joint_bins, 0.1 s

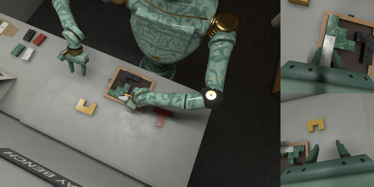R joints 53 80 -50 131 87 -85 71, 441 -339 1017, 49 5 -87, 10 -100 0, 55. L joints 90 16 -109 92 -103 51 -30, 443 -54 896, -1 -45 -89, -100 1 0, 34. Torso joints 350. Base. Camera 649 105 1823, -28 -11 -96, -40 92 1

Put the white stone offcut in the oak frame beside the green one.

128 128 128 128 128 128 128 129 127 128 128 127 129 128 127 110 128 128 128 128
